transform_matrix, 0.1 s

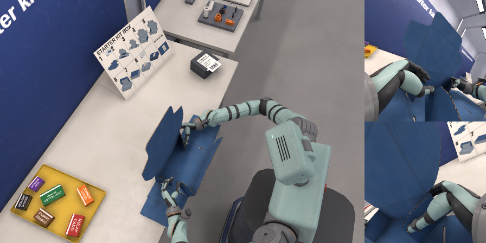R 600 -99 852, 10 98 -19, 99 -10 0, 62, tips 13 -11 103, 17 62 105, 4 63 105. L 522 100 871, 0 -98 -19, -96 5 -26, 16, tips 13 -25 104, 17 -53 106, 3 -54 106. Base. Camera 321 509 2137, 19 -47 -86, -92 -38 0
right matrix: 0.017 0.995 0.101 0.600 0.194 -0.102 0.976 -0.099 0.981 0.003 -0.195 0.852; gripper: 0.062; thumb: 0.013 -0.011 0.103; index: 0.017 0.062 0.105; middle: 0.004 0.063 0.105
left matrix: -0.264 -0.965 -0.003 0.522 -0.182 0.053 -0.982 0.100 0.947 -0.259 -0.189 0.871; gripper: 0.016; thumb: 0.013 -0.025 0.104; index: 0.017 -0.053 0.106; middle: 0.003 -0.054 0.106
base: 0.000 0.000 0.000

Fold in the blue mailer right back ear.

right matrix: 0.019 0.995 0.102 0.602 0.195 -0.103 0.975 -0.099 0.981 0.001 -0.196 0.850; gripper: 0.057; thumb: 0.013 -0.012 0.103; index: 0.018 0.057 0.105; middle: 0.004 0.058 0.105
left matrix: -0.240 -0.971 -0.009 0.523 -0.181 0.053 -0.982 0.100 0.954 -0.234 -0.188 0.864; thumb: 0.012 -0.025 0.104; index: 0.018 -0.054 0.106; middle: 0.000 -0.054 0.105
